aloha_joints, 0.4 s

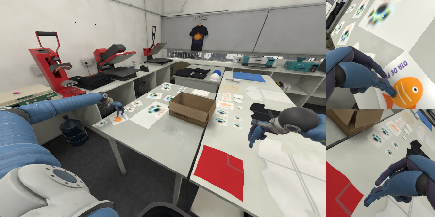R joints 86 54 -84 125 -119 76 -109, 619 -159 203, -9 9 -99, 99 9 -8, 17, tips 17 18 144, 15 67 142, 6 33 80, -9 31 70. L joints 21 85 -33 80 107 -46 -36, 606 823 38, -3 2 -100, -95 31 4, 14, tips 16 -20 145, 15 -63 143, 6 -35 80, -9 -32 70. Torso joints 420. Camera 77 48 649, 73 41 -54, 49 -87 0
[0.359, 1.490, -0.575, 1.401, 1.870, -0.800, -0.622, 0.12, 0.016, -0.020, 0.145, 0.015, -0.063, 0.143, 0.006, -0.035, 0.080, -0.009, -0.032, 0.070, 1.502, 0.939, -1.474, 2.184, -2.082, 1.326, -1.904, 0.14, 0.017, 0.018, 0.144, 0.015, 0.067, 0.142, 0.006, 0.033, 0.080, -0.009, 0.031, 0.070, 0.420]

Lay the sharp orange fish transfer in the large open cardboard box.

[0.310, 1.535, -0.580, 1.423, 1.975, -0.775, -0.706, 0.11, 0.014, -0.022, 0.145, 0.015, -0.063, 0.143, 0.006, -0.034, 0.080, -0.009, -0.031, 0.071, 1.503, 0.937, -1.474, 2.183, -2.082, 1.327, -1.904, 0.16, 0.015, 0.016, 0.144, 0.015, 0.067, 0.143, 0.007, 0.035, 0.081, -0.009, 0.031, 0.071, 0.420]
